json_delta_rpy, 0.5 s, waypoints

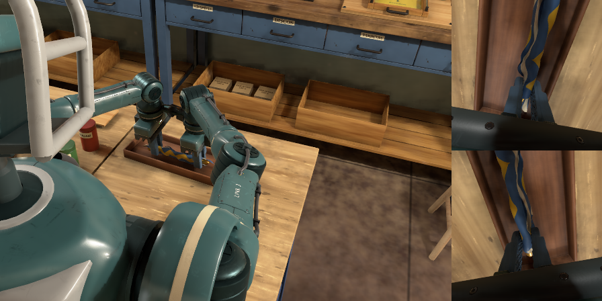R 616 -30 39, 10 -2 -99, 99 -12 10, 15. L 632 101 37, 10 -1 -99, -99 12 -10, 13. Base. Camera -241 -316 816, 75 19 -63, 27 -96 4

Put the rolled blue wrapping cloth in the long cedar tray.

{"right": {"position": {"x": 0.0, "y": 0.0, "z": -7.1}, "rotation": {"roll": 0.0, "pitch": 0.0, "yaw": -0.1}, "grip": 0.11}, "left": {"position": {"x": 0.9, "y": 0.1, "z": -6.6}, "grip": 0.10}, "base": {"forward": 0.1, "left": -0.1, "turn_left": 0.0}}
